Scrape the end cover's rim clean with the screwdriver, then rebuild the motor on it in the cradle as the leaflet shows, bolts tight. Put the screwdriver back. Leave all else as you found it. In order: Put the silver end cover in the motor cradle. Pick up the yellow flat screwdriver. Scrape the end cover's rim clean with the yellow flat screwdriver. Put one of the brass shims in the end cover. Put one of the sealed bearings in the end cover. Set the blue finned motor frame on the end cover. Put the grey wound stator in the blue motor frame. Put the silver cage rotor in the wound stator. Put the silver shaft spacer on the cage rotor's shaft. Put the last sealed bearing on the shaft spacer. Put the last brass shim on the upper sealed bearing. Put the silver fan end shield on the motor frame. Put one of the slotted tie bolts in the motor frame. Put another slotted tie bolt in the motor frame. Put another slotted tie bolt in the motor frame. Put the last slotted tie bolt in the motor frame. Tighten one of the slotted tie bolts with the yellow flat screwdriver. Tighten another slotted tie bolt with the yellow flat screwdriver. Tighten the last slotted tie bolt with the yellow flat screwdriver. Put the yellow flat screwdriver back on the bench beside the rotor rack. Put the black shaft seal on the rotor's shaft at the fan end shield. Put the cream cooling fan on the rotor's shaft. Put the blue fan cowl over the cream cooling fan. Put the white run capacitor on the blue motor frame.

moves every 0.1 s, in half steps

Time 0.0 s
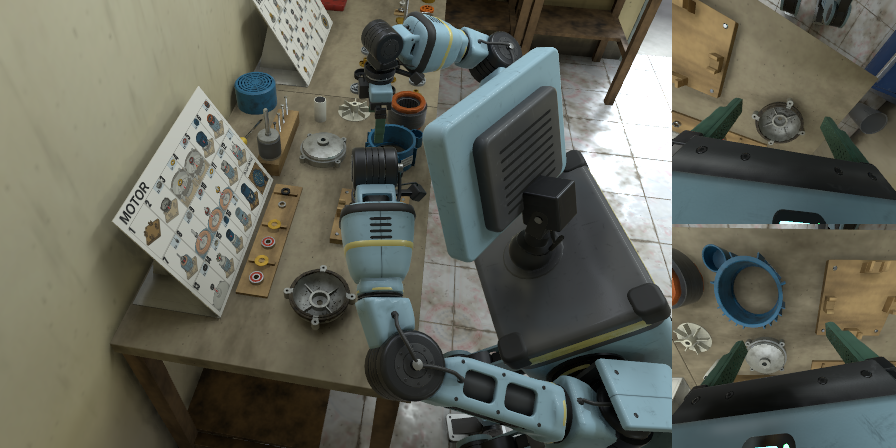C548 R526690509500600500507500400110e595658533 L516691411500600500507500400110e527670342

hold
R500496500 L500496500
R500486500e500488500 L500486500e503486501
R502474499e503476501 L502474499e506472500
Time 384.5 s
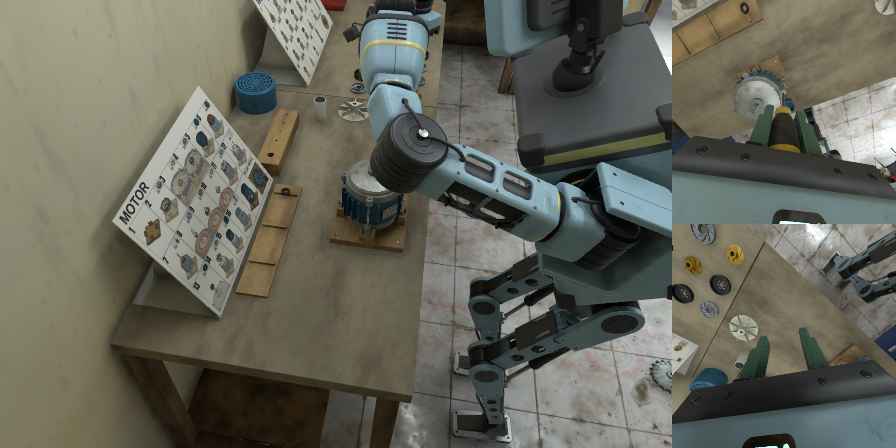C548 R549673555500600498566498425049e612637597 L525659482496600503570501572029e529625407

R477508470481478501500 L502486499e510476503
R466510453470466506500 L498480501e512472502
R461514440460458507500 L498476501500500500500e513470499
R456514434452458510500 L494466502500494500500
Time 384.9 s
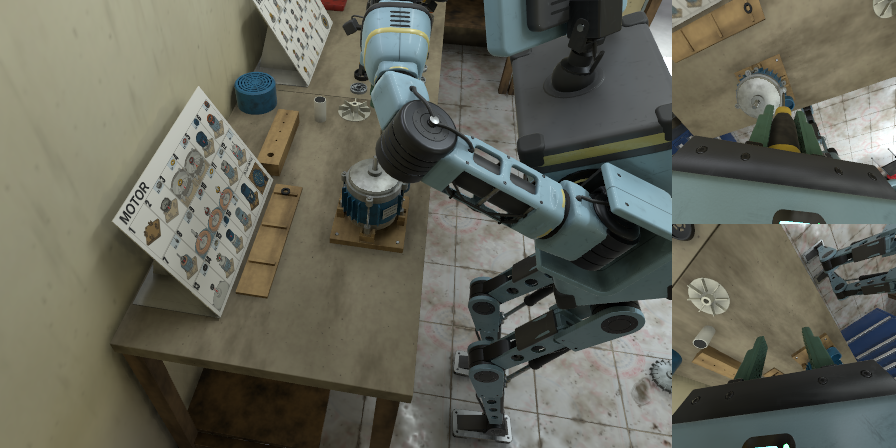C548 R542675544501596473584485447050e608638596 L525654482497600502569501573029e531620407

R453514431448460515500 L483460505500488500500
R453512431445464518500 L455478518500480500500
R451510431443470519500 L430510530500470500500
R448508430442476521500e472530494 L431554528500466500500e497526536
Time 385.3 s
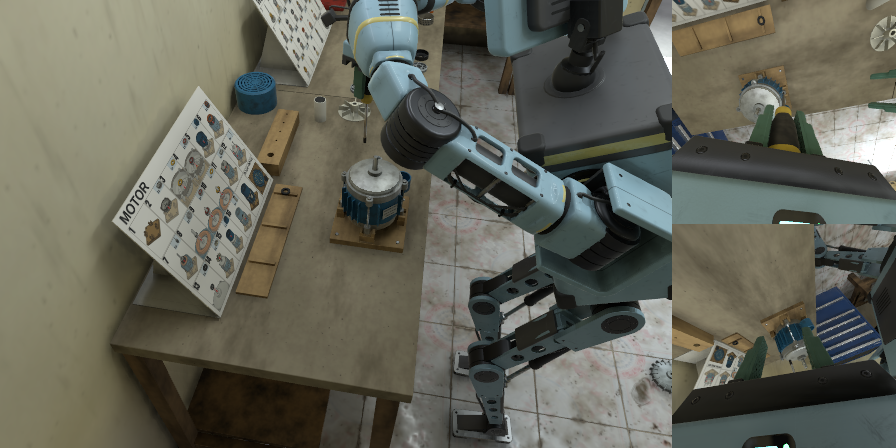C548 R531678529501577436596481479050e601644595 L514652487497600501554501584029e533619413

R448506428441482524500 L446586522500464500500e490538519
R448504428439492525500 L462596513501466502500e484546509
R448504430437500525500 L472592511501470502500e486542508
R445502432438510527500 L481572507500476500500
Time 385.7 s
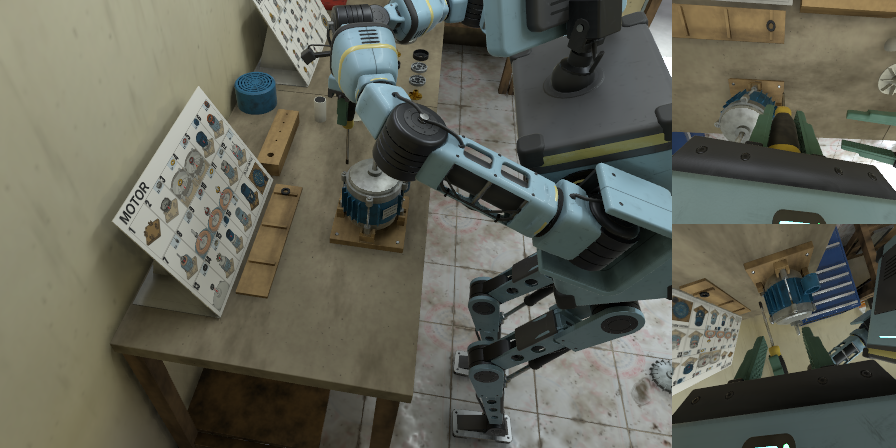C548 R520679513494541409599492490050e595653593 L506672490497600500533501595029e531627417

R444504436441518526500 L490552506500482500500
R450504445450522520500 L494528502
R458502454462524513500e493580483
R471502449477516507500e487570477
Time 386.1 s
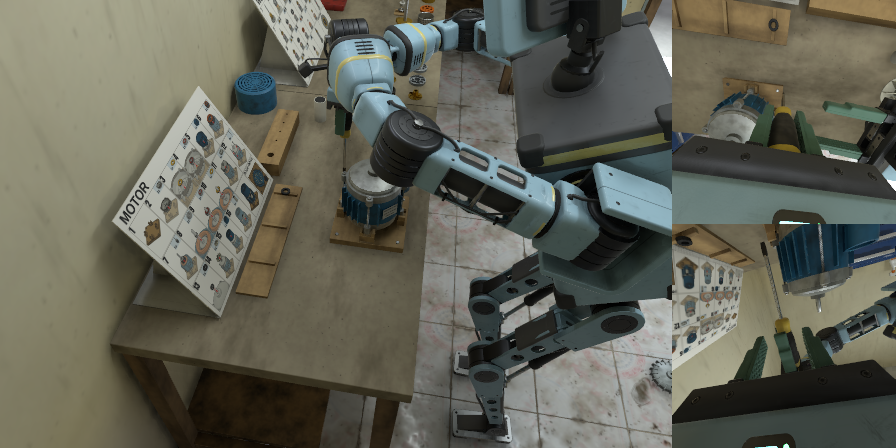C548 R510679501476507403597499476050e592670590 L505678490496600500527501596029e530631417

R480504439e474550474
R483502442e470534473
R487504451e476526477
R491502467e483518483
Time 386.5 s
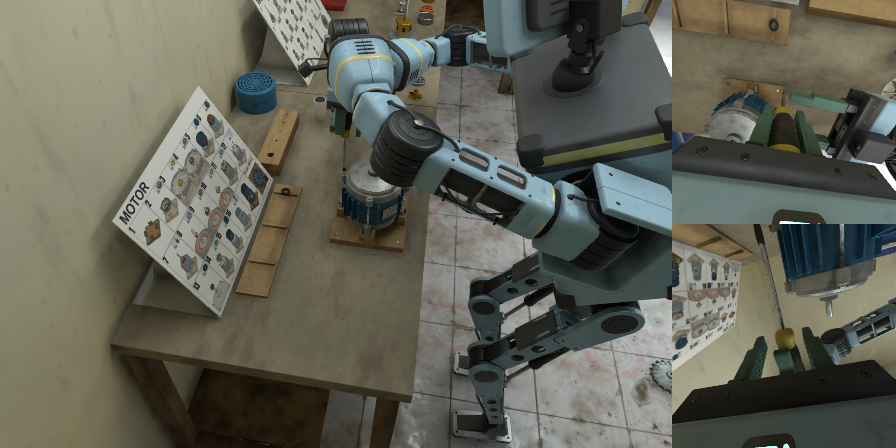C548 R506680489475505403597500475050e586678584 L505677490496600500527501596029e530631417

R496502478e488514487
R498502490
hold
hold
R500500500
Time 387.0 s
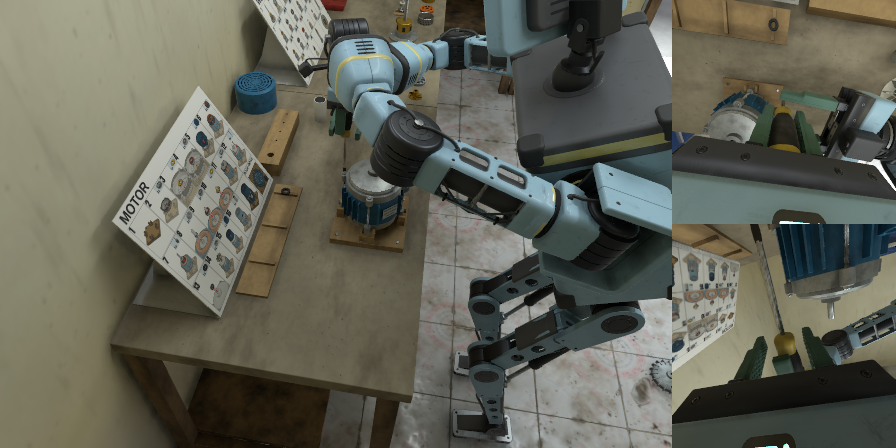C548 R506680488475505403597499475050e585680583 L506677490496600500527501596029e530631417

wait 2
R500500500500500500460
R500500500500500500460
R500500500500500500460
R500500500500500500465
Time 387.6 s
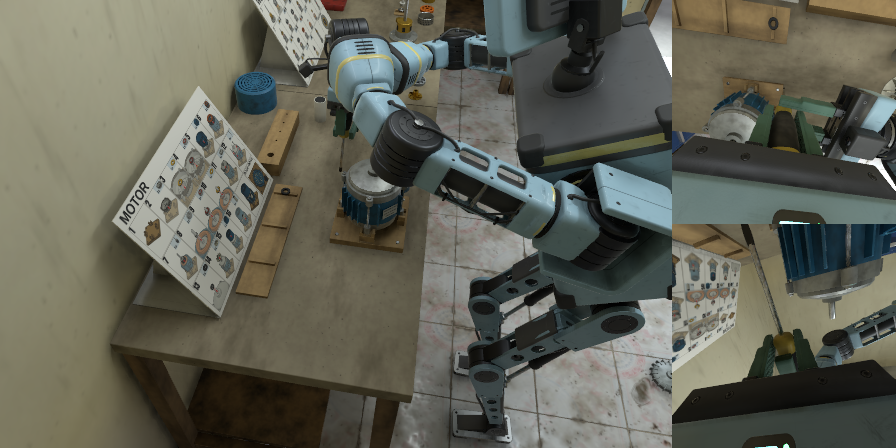C548 R505680488475505403597500475026e584680583 L506677490497600500527501596029e530631417

hold
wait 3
L498500501500498500523
hold
hold
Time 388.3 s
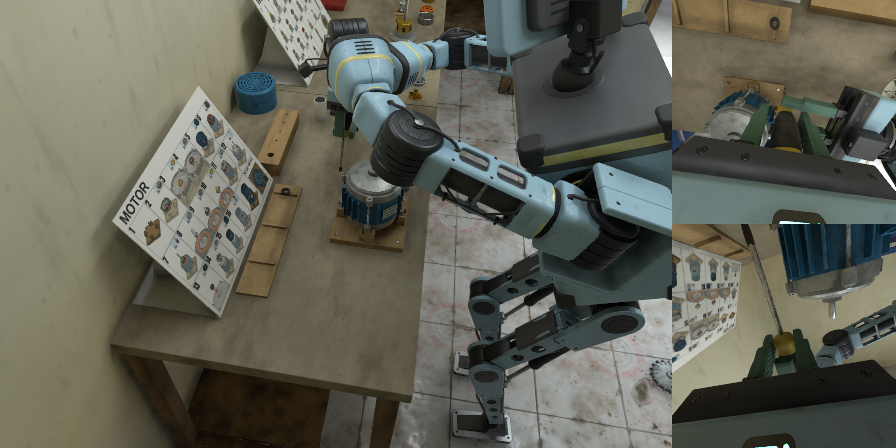C548 R505680488475505403597499474026e585680583 L506677490497600499527501596049e530631417

hold
L499486503
L499460503
L499426503
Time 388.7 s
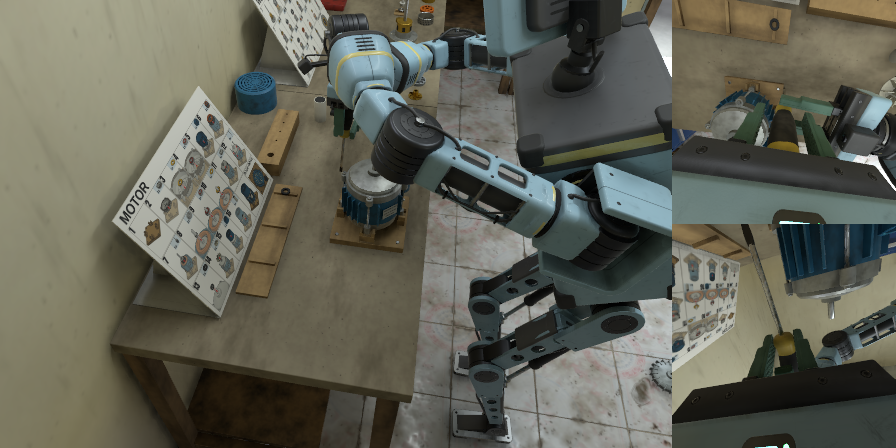C548 R506680488475505403597499475026e584680583 L505673490497600500527501596052e531629418

L502402499e524450516
L503396486500488500500e525444503
L506408461500464500500
L509444430500444500500
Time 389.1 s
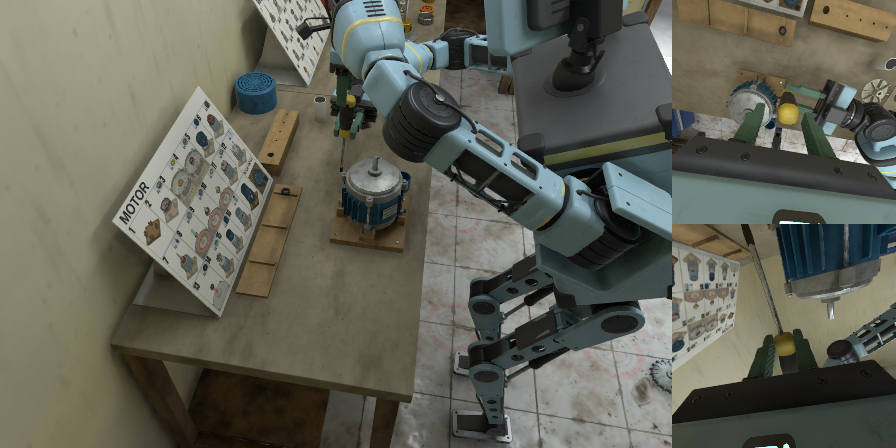C548 R506680488475505403597499475026e585680583 L506652486497600500514501599052e535619418

L511488405500436500500
R500506506506496500500 L511518392501434497500e480496381
R501516519517488495500e491488499 L514526389501434497500e488498380
R502526536530482488500e484474498 L516524390499434498500e499502384
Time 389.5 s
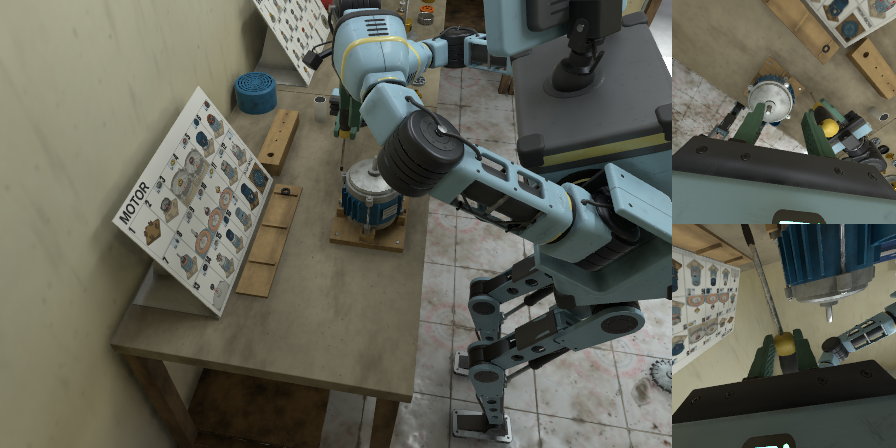C548 R506682490479511403598499479026e584679583 L509653464497600499465500594052e532617393

R502536549542478481500e476452499 L516526390499432498500e507506387
R502544558551480477500e471438499 L514528391501432497500e514508389
R499546561558486477500e470436495 L514530391501434497500e521512392
R497544562560494478500e471436492 L516528390501434497500e527514396
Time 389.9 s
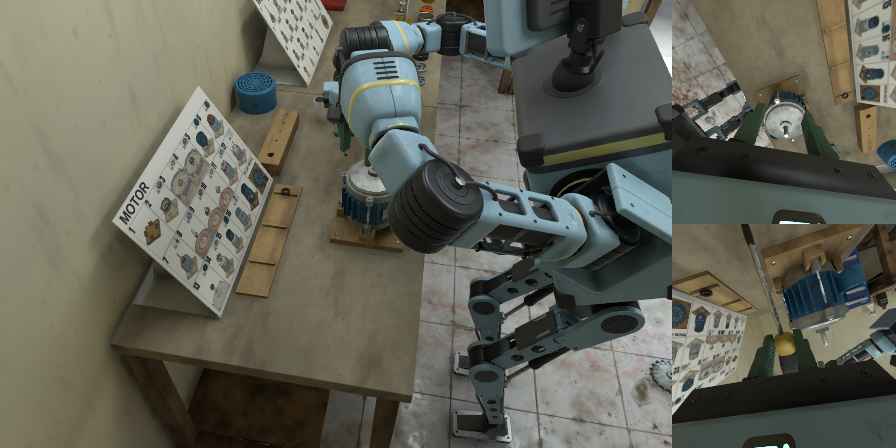C548 R506691502497547412599489491026e578667582 L513659441499600499424499565052e535618369

R499542563562502477500 L514528391501432497500e536516397
R499538561563508479500 L513528392499434498500
R496538560562514482500 L515528393499434498500
R495536558561520484500 L513526393500434500500
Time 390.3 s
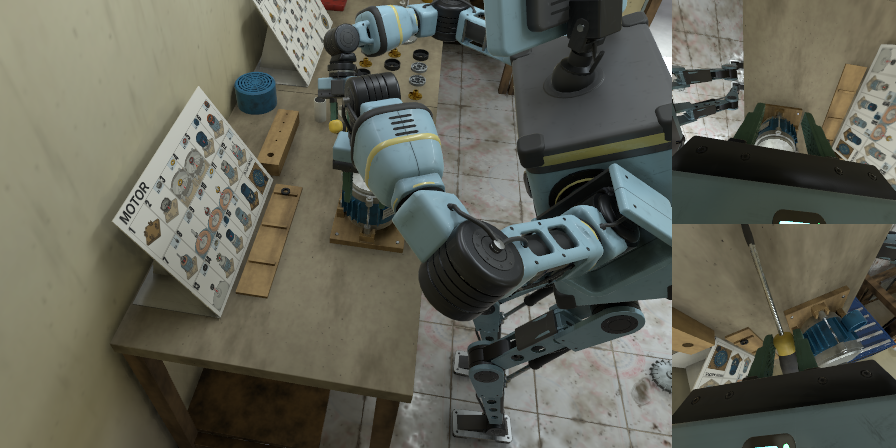C548 R505700515503582443596481478026e574655580 L516665417500600500402500519052e544623346

R495534558560524489500 L513524393500434500500e558532414
R494530556557528492500 L514526395499434498500e563530421
R495526552554530496500 L514524400500438500500
R496520543546526497500 L511520414500448500500
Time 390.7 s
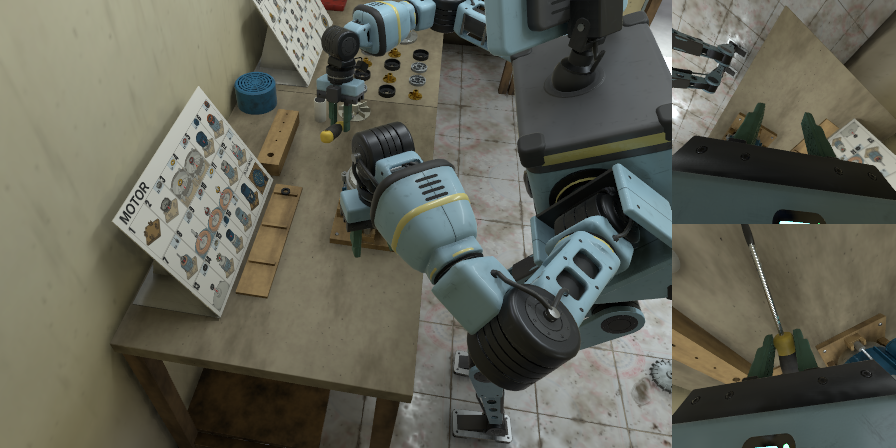C548 R504707528501598482587490452026e570647576 L519670394500600500405500469052e558631329

R497514531534520499500 L508516434500460500500
R498510522522514500500 L505510459500474500500
R500504511509506501500e496488495 L502504484
hold
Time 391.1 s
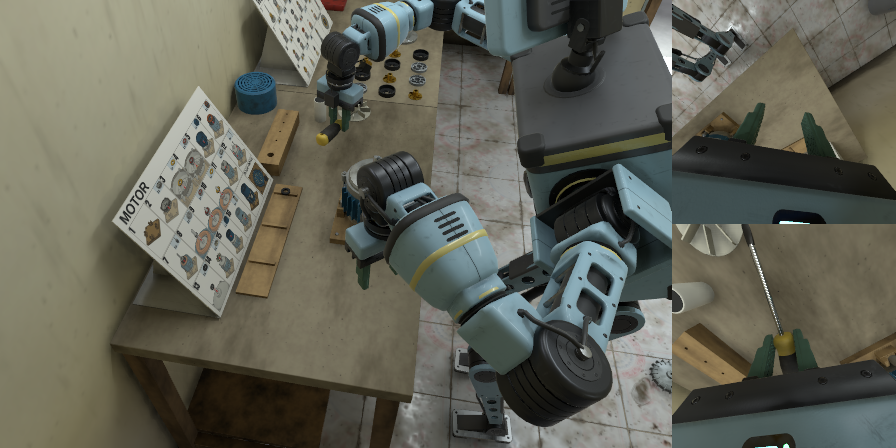C548 R504709533500600500581500442026e568645574 L520673384499600501413500450052e564636323

hold
hold
hold
B501500501
B504496507
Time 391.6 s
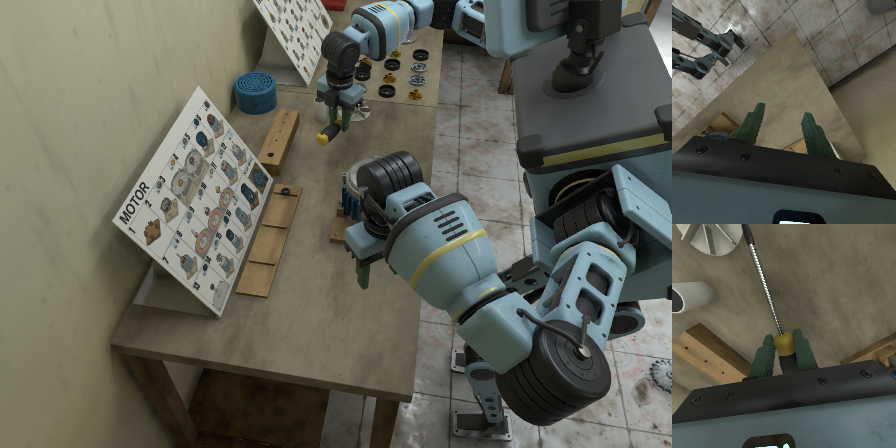C548 R504709533500600500581500442026e568644574 L520673384499600501413500450052e564636323

B509489517
B516481529
B522475538
B526471544
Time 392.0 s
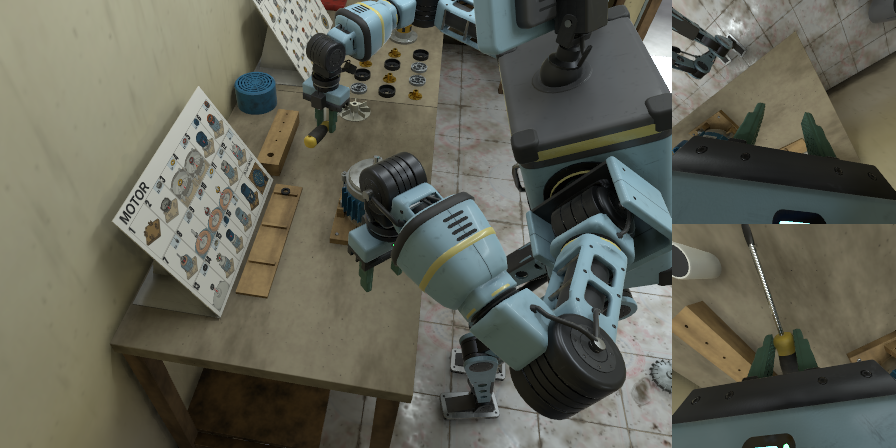C548 R493708530500600500586500449026e553644577 L521673384499600501417500444052e570636326

B527470547
B526471546
B524474541
B519479534
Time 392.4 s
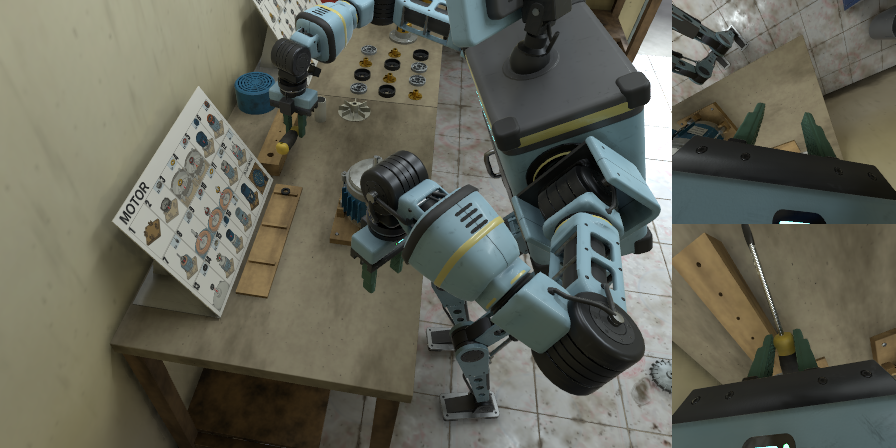C548 R473709525500600500592499461026e527644579 L521673384499600500426500433052e578636333

B513486524
B506493511
hold
hold
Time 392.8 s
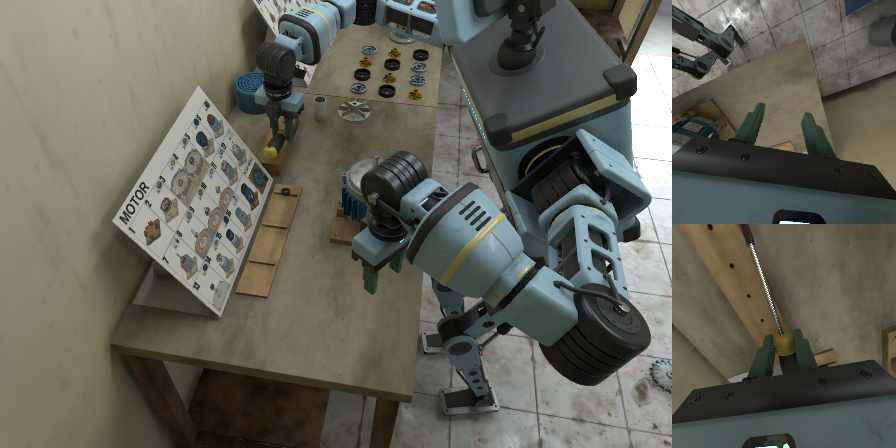C548 R467709522500600500594499465026e519644579 L522673383499600500429500429052e581636335

hold
hold
hold
hold
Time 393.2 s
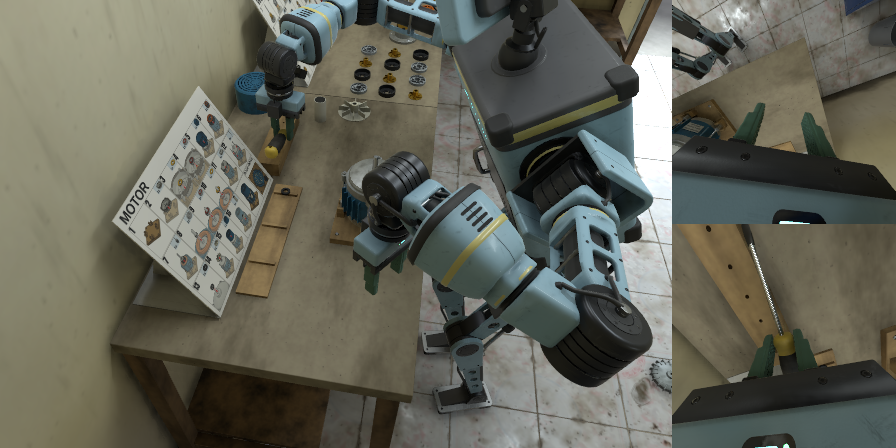C548 R468709522500600500594500465026e519644579 L522673383499600500429500430052e581636335

hold
R496478510
R484460526
R468462554
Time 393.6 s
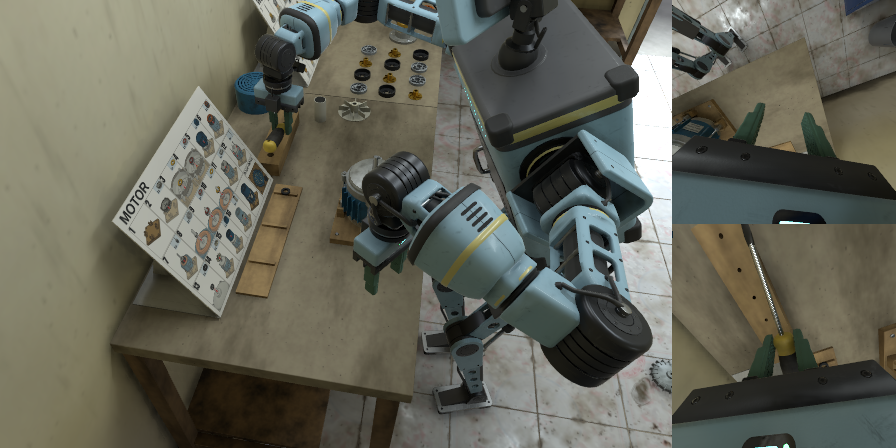C548 R466704525500600499594500465026e520643580 L522673383499600500429500430052e581636335

R451480576
R429510571
R416540553e473522459
R418560520
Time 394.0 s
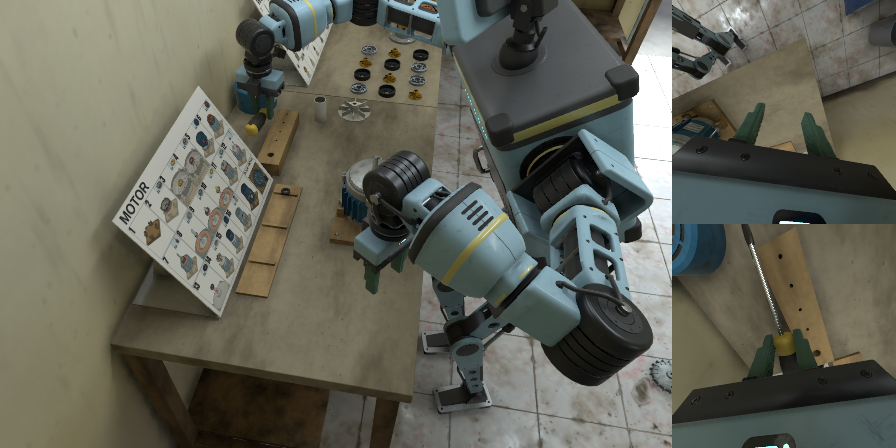C548 R452706539501600499594499465026e518646577 L522673383499600500429500430052e581636335

R425564491
R444556479
R461540479
R480520487
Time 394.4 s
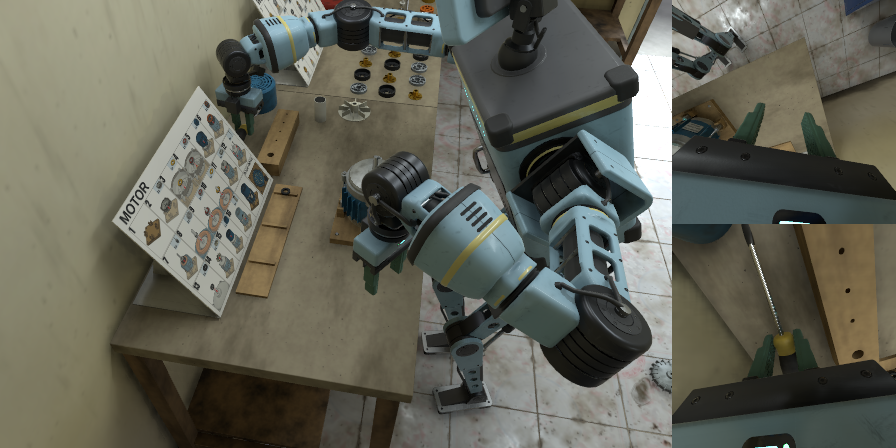C548 R439718537501600499594499465026e511654561 L522673383499600500429500430052e581636335

hold
hold
hold
hold
